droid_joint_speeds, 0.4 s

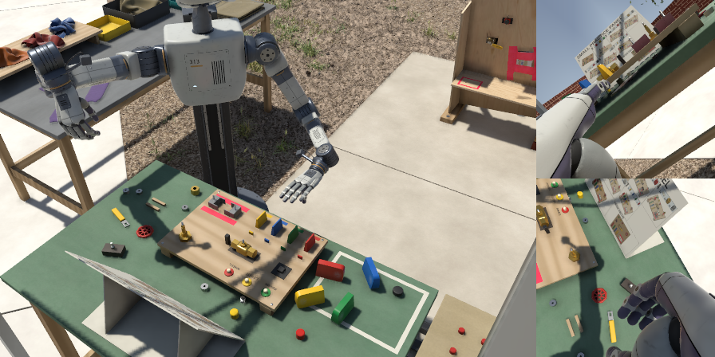R joints 106 55 -67 73 -83 110 -144, 537 -357 1230, -39 33 -86, 90 -6 -43, 33, tips 15 23 124, 21 71 125, 4 71 126, -12 72 122, -28 74 109. L joints -1 29 1 96 92 -48 -70, 535 238 799, 43 -42 -80, -54 59 -60, 96, tips 17 31 114, 27 -144 96, 5 -153 102, -18 -145 97, -39 -124 84. Torso joints 681. Base. Camera 1772 -57 2013, -75 12 -65, 18 98 -3

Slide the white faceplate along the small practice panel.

[0.00, 0.00, 0.00, 0.00, 0.00, 0.00, 0.00, 0.65, 0.000, 0.000, 0.000, 0.000, 0.000, 0.000, 0.000, 0.000, 0.000, 0.000, 0.000, 0.000, 0.000, 0.000, 0.000, 0.02, 0.01, -0.03, -0.03, -0.07, 0.01, 0.11, 0.00, 0.000, 0.000, 0.000, 0.000, 0.000, 0.000, 0.000, 0.000, 0.000, 0.000, 0.000, 0.000, 0.000, 0.000, 0.000, 0.000, 0.000, 0.000, 0.000]
